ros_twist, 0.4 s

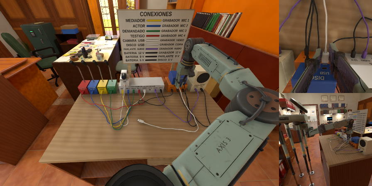R 774 -262 112, 5 2 -100, -10 99 1, 16. Base. Head 0 41. Camera 240 0 506, 75 0 -66, 0 -100 0

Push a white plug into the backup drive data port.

twist: {linear: {x: 0.015, y: 0.000, z: -0.001}, angular: {x: 0.00, y: 0.00, z: 0.00}}
gripper: {position: 0.009}
cmd_vel: {linear: {x: 0.000, y: 0.000}, angular: {z: 0.000}}
head: {pan: 0.00, tilt: 0.00}
